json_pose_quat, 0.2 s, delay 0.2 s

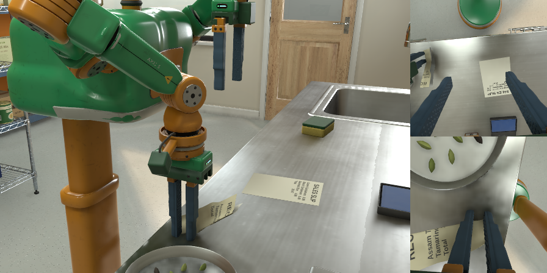R 277 -224 13, -1 2 -100, -100 1 1, 14. L 276 -36 225, 0 0 -100, 0 100 0, 80. Camera 543 -748 374, -38 87 -33, 91 40 1
{"right": {"position": [0.277, -0.224, 0.013], "rotation": [0.004, -0.703, 0.711, 0.012], "gripper": 0.014}, "left": {"position": [0.276, -0.036, 0.225], "rotation": [0.001, 0.001, -1.000, -0.001], "gripper": 0.080}}

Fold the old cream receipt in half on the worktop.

{"right": {"position": [0.308, -0.227, 0.012], "rotation": [0.007, -0.703, 0.711, 0.007]}, "left": {"position": [0.277, -0.037, 0.225], "rotation": [0.001, 0.001, -1.000, -0.002]}}
